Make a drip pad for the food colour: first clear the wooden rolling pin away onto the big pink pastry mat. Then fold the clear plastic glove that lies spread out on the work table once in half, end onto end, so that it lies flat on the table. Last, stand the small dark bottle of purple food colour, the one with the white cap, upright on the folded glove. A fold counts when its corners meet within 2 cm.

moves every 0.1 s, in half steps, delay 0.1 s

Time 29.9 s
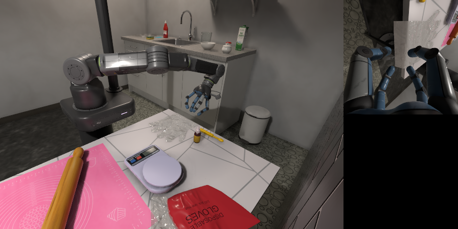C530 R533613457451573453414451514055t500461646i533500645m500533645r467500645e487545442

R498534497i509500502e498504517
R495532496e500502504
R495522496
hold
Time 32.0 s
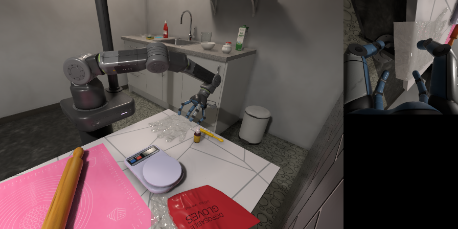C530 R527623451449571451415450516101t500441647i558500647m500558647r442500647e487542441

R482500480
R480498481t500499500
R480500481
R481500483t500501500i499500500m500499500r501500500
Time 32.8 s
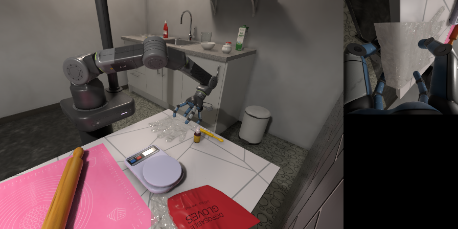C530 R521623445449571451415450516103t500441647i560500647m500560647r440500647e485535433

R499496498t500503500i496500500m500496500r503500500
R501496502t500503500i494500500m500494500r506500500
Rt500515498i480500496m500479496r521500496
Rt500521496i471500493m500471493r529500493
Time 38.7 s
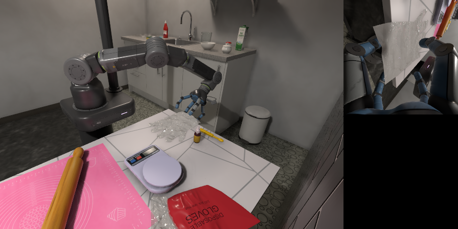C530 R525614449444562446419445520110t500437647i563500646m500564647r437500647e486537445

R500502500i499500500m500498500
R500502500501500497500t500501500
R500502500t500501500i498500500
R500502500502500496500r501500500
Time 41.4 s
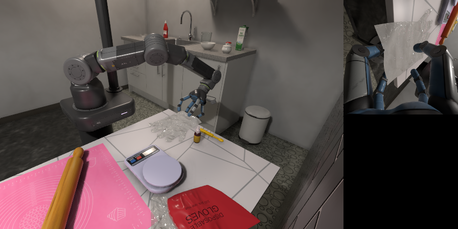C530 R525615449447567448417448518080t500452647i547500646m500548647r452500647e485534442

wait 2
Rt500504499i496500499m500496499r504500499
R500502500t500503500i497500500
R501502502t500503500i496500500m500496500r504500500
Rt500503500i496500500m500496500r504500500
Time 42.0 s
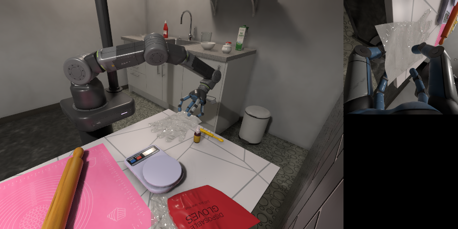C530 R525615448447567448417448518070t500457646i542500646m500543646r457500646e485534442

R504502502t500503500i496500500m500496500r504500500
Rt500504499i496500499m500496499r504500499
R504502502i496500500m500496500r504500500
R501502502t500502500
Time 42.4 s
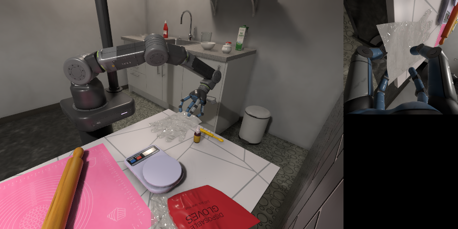C530 R525615449447567448417448518063t500460646i538500646m500539646r461500646e485534443

Ri499500500m500499500r501500500
Rt500499501i501500500r499500500
Rt500501500i500501500r500500501
Rt500501500
hold
Ri500499500
Rt500502500i497499500m500497500r503500499
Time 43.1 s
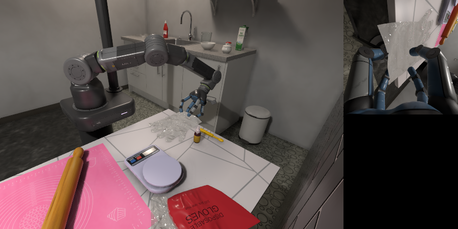C530 R525615449447567448417448518057t500463646i536500646m500537646r464500647e485535443

R501500502502500499500t500503500r504500499
R504500502i496500500m500496500
R504500502t500503499i497500499r503500499
R504502502502500499500i497500499m500497499r503500499
R502504503t500503500m500497500
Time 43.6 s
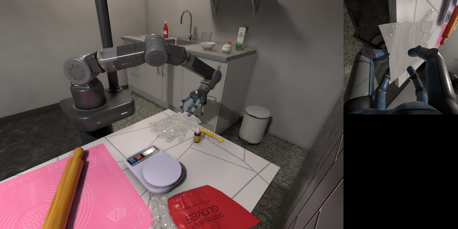C530 R526615449447568449416448517051t500466646i532500646m500533646r467500646e485535443

R502504503503500498500i498500500
R502504503
Rt500502500i498500500m500498500r502500500
R504502502501500497500i498500500r503500500
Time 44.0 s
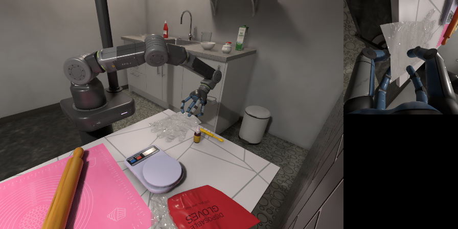C530 R526616450448569450416448517046t500469646i530500645m500531646r469500645e485535443

R504502502t500502500i498500500m500498500
R504502502502500496500i498500500m500498500r502500500
R502504503t500502500i498500500r502500500
Ri498500500m500498500
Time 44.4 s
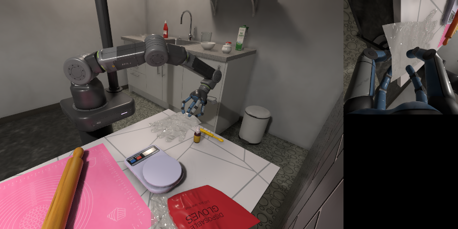C530 R527616450449570450415450516042t500471646i528500645m500529645r472500645e485535443

R502502503502500499500t500502500i498500500r502500500
Ri498500500m500498500r502500500
Rt500502500i498500500
Ri498500500m500498500r502500500
Rt500502500i498500500
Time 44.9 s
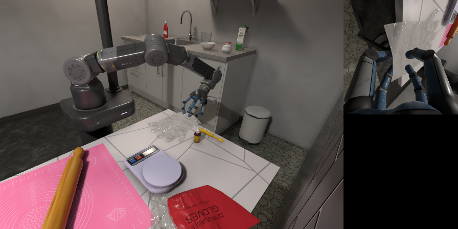C530 R527617451449571451415450516036t500474646i525500645m500526645r475500645e485535443

Ri498500500m500498500r502500500
Ri499500500r501500500
R503502501
R504502502
R505502504m500501500
Ri501500501r499500501
hold
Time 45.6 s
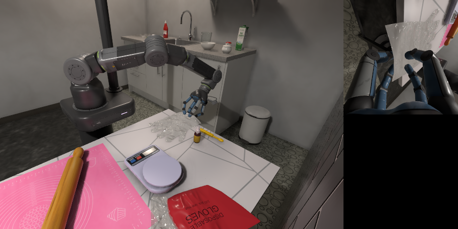C530 R528617451449571451415450516033t500475646i524500645m500524645r476500645e485535443

R501500502
hold
hold
hold
Rt500501500i498500499m500499500r502500499
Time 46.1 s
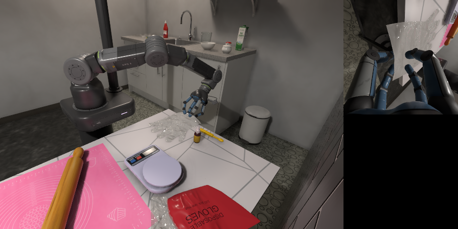C530 R528617452449571451415450516032t500476646i523500645m500524645r477500645e486536444

Ri497500499m500498500r503500499
Rt500502500m500497500
Ri498500499
Rt500502500i498500500r502500500
Ri498500500m500498500r502500500
Ri498500500r502500500
Rt500501500i498500500m500498500r502500500
Rt500502500
Ri498500500m500498500r502500500
hold
Rt500502499i498500499m500498499r502500499
Rm500498499
Rr502500500
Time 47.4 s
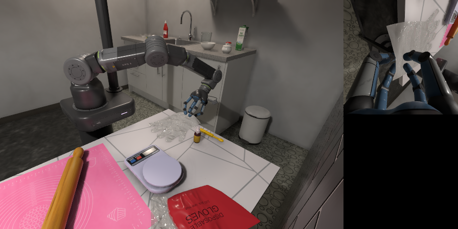C530 R528617452449571451415450516023t500481645i518500645m500519645r481500645e486536444

Rt500501500i499500500
hold
hold
Rm500499500
Ri499500500
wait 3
Rt500501500
hold
Rr501500500
Ri499500500m500499500
hold
hold
Rt500502499i497500499m500497499r503500498
Rt500503499i497500499m500496499r504500498
Ri497500499
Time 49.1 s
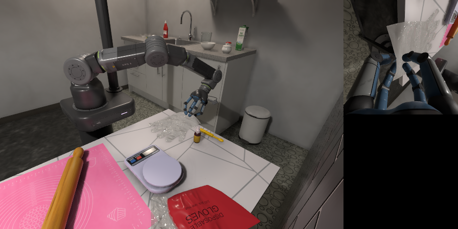C530 R528617452449571451415450516016t500484645i514500644m500516644r485500644e486536444

hold
Rt500501500i498500499
Rm500499500r501500500
Rt500501500
Ri499500500r501500500
Rt500501500i499500500m500499499r501500500
Rr501500500
Rt500501500i499500500m500499500r501500500
Rr501500500
Ri499500500m500499500
Rt500501500r501500500
Ri499500500
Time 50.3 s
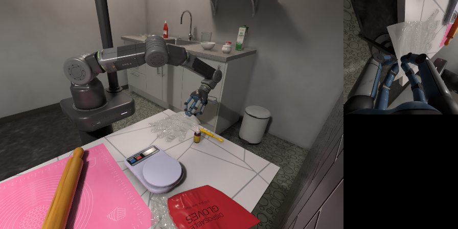C530 R528617452449571451415450516008t500487644i510500643m500511643r489500643e486536444

hold
Rt500501500i498500500m500498500r502500500
hold
Ri499500500m500499500r501500500
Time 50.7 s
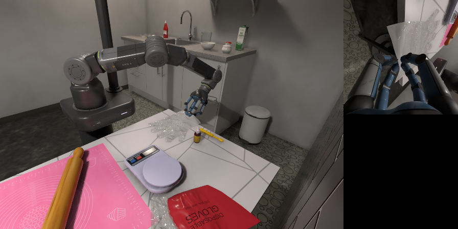C530 R528617452449571451415450516007t500488644i510500643m500511644r489500644e486536444

hold
Ri500500501m500500501r499500500
Rt500500501i501500501m500501501r499500501
hold
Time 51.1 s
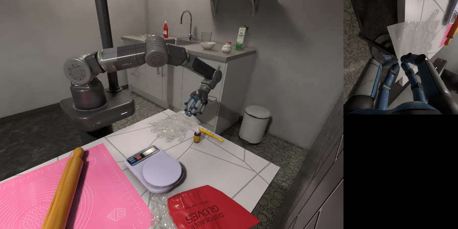C530 R528617452449571451415450516007t500488645i510500644m500511645r489500644e486536444

hold
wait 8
R498486497502500496500
R495472496506500494500
R491456492508500491500
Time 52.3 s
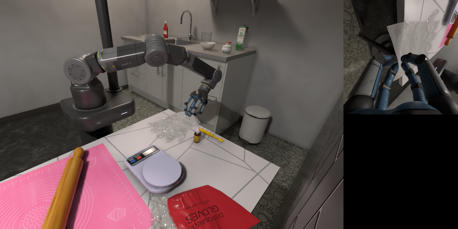C530 R528616451450572451414451515008t500488646i511500645m500512645r488500645e485535443

R490448490512500489500
R486442483516500484500
R483442482519500480500
R477444479522500478500
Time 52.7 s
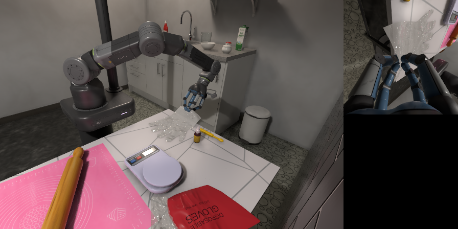C530 R526607449456579457411457511008t500488646i511500645m500512645r488500645e482523436

R474448478525500475500
R471452473528502473500
R469456469531502469500
R468462468532502468500
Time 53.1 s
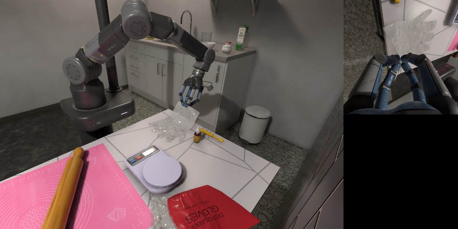C530 R521598445472592472404472506008t500488646i511500645m500512645r488500645e466502422

R466466469532502468500
R466472469532500468500
R466478469532500468500
R468482468532502468500e389450462
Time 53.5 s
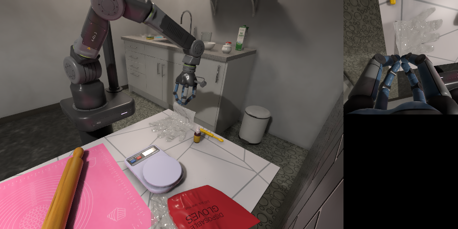C530 R516593441489599489401489502008t500488646i511500645m500512645r488500645e452491416

R469488469531502469500t500500501i501500502m500501502r499500502e393462466
R478492478522502478500t500499500i502500501m500501501r499500501
Rt500501500i499500500m500499500r501500500
Rt500502500i499500500m500498500r502500500
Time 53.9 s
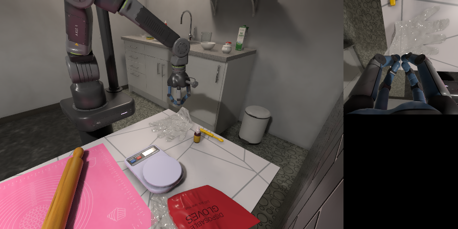C530 R512591437506600505400505503009t500488646i512500646m500513646r487500646e433483410

Rt500502500i498500499m500498499r502500499
Rm500498499r502500499
Rt500499500i501500500m500501500r499500500
Rt500501500i499500500m500498500r502500500
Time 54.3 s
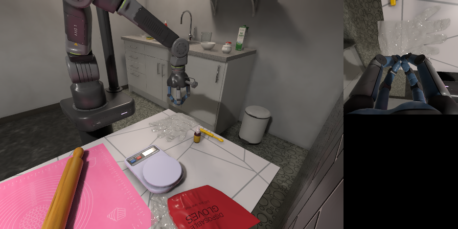C530 R512591437506600506400506503006t500489646i511500645m500511645r489500645e432483410

hold
Rt500502499
Ri498500499r502500499
Rt500501500i499500500
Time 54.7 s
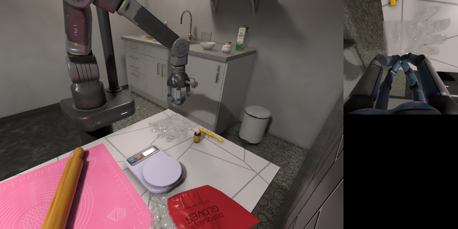C530 R512591437506600506400505503005t500490646i511500646m500510646r490500646e432483410

Ri499500499m500498499r502500499
Rt500502499
Rt500500501i500500501m500500501r499500501
R499502498t500496500i503500501m500504501r496500501
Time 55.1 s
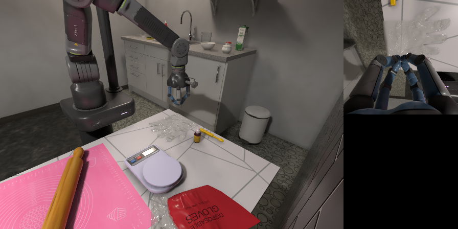C530 R512591437506600506400505503004t500490646i511500645m500510646r490500646e432483410

R493512492498500501500t500490500i509500501m500509500r491500500e502506487
R487524485497500502500t500486500i514500500m500514500r486500500e505512476
R480534481496498505500t500483500i518500500m500518500r482500500e508520466
R478538478494498506500t500482500i519500500m500519500r481500500e512522464
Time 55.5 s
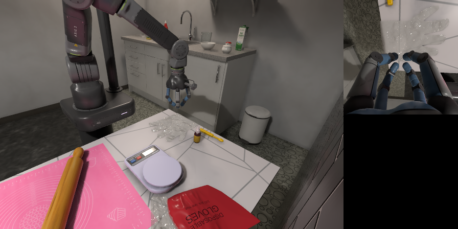C530 R511594435505600505400505503025t500479647i520500646m500520646r480500646e433484408

R478542478492498507500t500482500i519500500m500520500r480500500
R481544479492498507500t500487500i515500500m500515500r485500500
R483542482
R487538485
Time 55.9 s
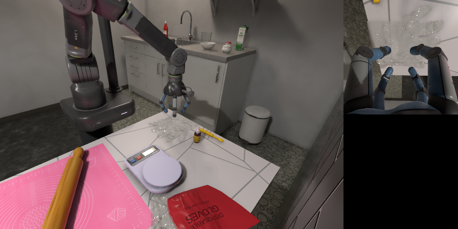C530 R507601431501600501400501501066t500459647i540500646m500540646r460500646e435487403

R490536490
R492536491
R494536494
R494536494
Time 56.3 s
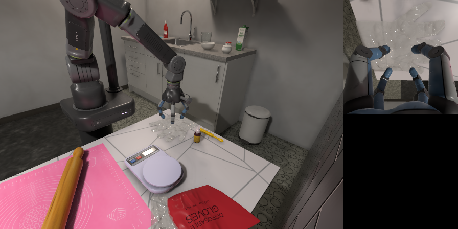C530 R505607429500600500400500501069t500457647i543500646m500543646r457500646e437489401

R495532496
R496528498
R498524501
R500522500
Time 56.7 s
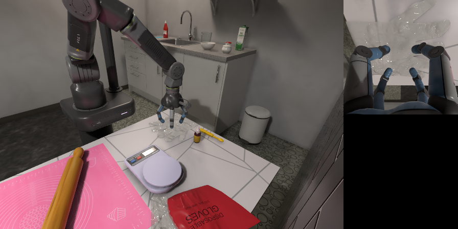C530 R504614428500600500400500501070t500457647i543500646m500543646r457500646e440491400

R500520500
R500520500
hold
hold
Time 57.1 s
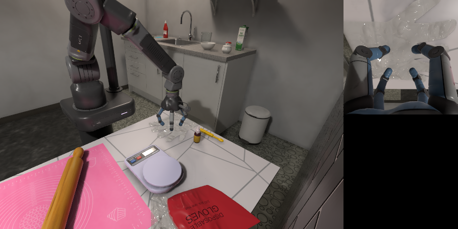C530 R504617429500600500400500501070t500457647i543500646m500543646r457500646e442493400

hold
hold
R500504500500500500500i500500501m499500501
hold
R499504498r500500501
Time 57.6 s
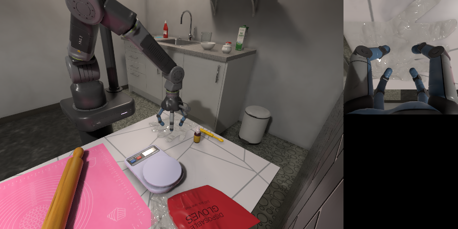C530 R504617428500600500400500501070t500457647i543500647m500543646r457500646e443493400

hold
R498506497
R494506494
R492506493
R491506492
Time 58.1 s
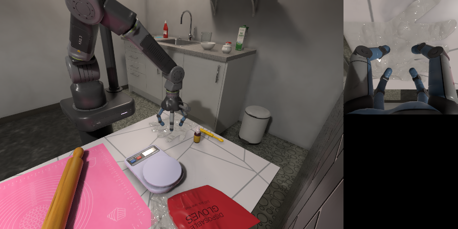C530 R504617428500600500400500501069t500457647i542500647m500543647r457500647e442493399

R491506492r500501500
R491506492
R492506493m501502500r501501500
hold
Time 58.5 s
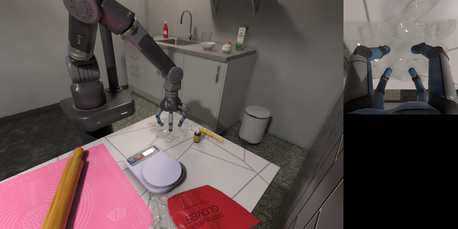C530 R503617427500600500400500501068t500457647i542499647m499542647r457500647e441492399

R496500498i502501500
R499490498m501502500
R501476502i503501500
R506464506i501500500
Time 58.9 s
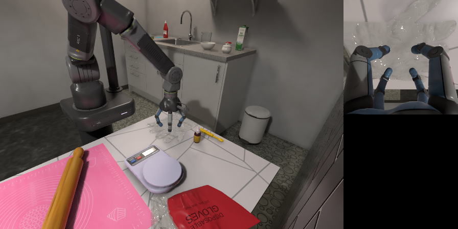C530 R502616426500600500400500501070t500457647i543500647m500543647r457500647e440491399

R514456513m500499500
R524448523i499500500m500499500
R534442531
R536438535
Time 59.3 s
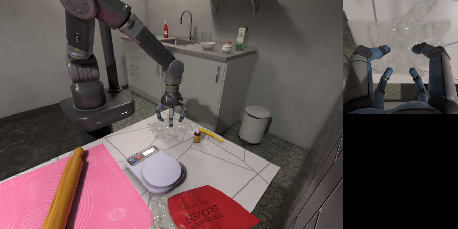C530 R504609428500600500400500501070t500457647i544500647m500543647r457500647e438490401

R532444532
R525454525
R517470518
hold
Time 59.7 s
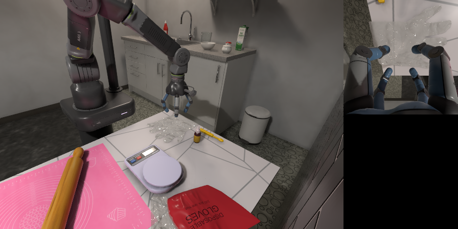C530 R510599434500600500400500501070t500457647i543500647m500543647r457500647e438488404

hold
hold
hold
R513504511494500506500t500494500i505500500m500505500r494500500
R526508526488500511500i506500500m500506500
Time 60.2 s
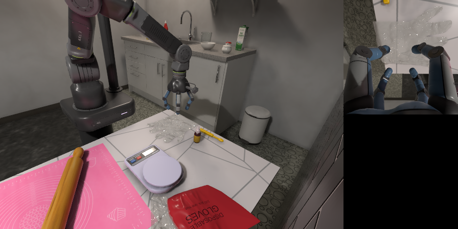C530 R511597435500600500400500501070t500457647i543500647m500543647r457500647e438488404

R546512545481500520500r494500500
R557516555475500525500
R565520562471500530500t500499500
R563522563469500531500
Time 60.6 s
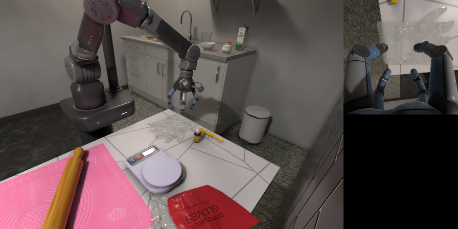C530 R519599442488599489401488502081t500452647i549500647m500549647r451500647e458498411

R559526559469500531500
R550530552468500529500
R542536541468500529500
R532542532468500529500
